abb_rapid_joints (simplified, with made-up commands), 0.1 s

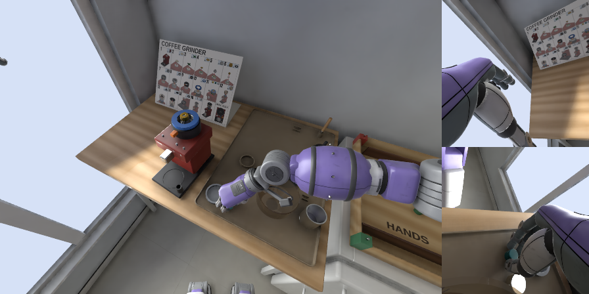R joints 61 42 -94 108 80 -41 -54, 286 -27 21, 13 5 -99, -34 94 0, 15, tips 15 32 124, 24 63 125, 6 61 125, -10 40 66. L joints 81 102 -50 112 93 -70 14, 355 449 418, 9 0 -100, -100 0 -9, 96, tips 15 12 123, 21 -106 124, 4 -106 125, -13 -107 122. Torso joints 541. Base. Head 1 51. Camera 77 2 580, 63 1 -78, 2 -100 0
T_ROB_R: MoveAbsJ [61.4,42.1,-94.2,108.3,79.7,-41.3,-54.0], v10, fine, tool0;
T_ROB_R: g_MoveTo 14.6;
T_ROB_R: Set_thumb [15.0,32.3,124.5];
T_ROB_R: Set_index [23.9,62.6,125.3];
T_ROB_R: Set_middle [6.2,61.1,125.3];
T_ROB_R: Set_ring [-10.0,40.1,65.7];
T_ROB_L: MoveAbsJ [81.0,101.6,-50.1,112.4,92.8,-70.0,14.0], v10, fine, tool0;
T_ROB_L: g_MoveTo 96.0;
T_ROB_L: Set_thumb [15.0,12.0,123.1];
T_ROB_L: Set_index [21.1,-105.7,124.2];
T_ROB_L: Set_middle [4.0,-106.2,125.3];
T_ROB_L: Set_ring [-12.5,-106.9,121.5];
Set_torso [541.2];
Set_base [0.0,0.0,0.0];
Set_head [1.3,51.1];

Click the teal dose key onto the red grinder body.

T_ROB_R: MoveAbsJ [61.4,42.2,-94.1,108.4,79.7,-41.4,-53.9], v10, fine, tool0;
T_ROB_R: g_MoveTo 8.3;
T_ROB_R: Set_thumb [14.9,33.7,124.5];
T_ROB_R: Set_index [23.9,57.7,125.3];
T_ROB_R: Set_middle [6.2,59.2,125.3];
T_ROB_R: Set_ring [-10.1,40.1,65.8];
Set_base [0.1,0.1,0.0];
